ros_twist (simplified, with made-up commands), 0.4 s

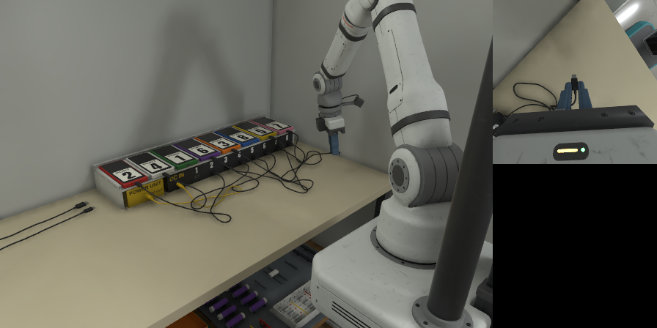R 484 -279 84, -10 -15 -98, -83 56 0, 11. Base. Camera -250 708 600, 69 -58 -43, -65 -76 0

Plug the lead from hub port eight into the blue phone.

twist: {linear: {x: 0.042, y: 0.050, z: 0.028}, angular: {x: 0.01, y: -0.01, z: 0.66}}
gripper: {position: 0.000}
cmd_vel: {linear: {x: 0.000, y: 0.000}, angular: {z: 0.000}}
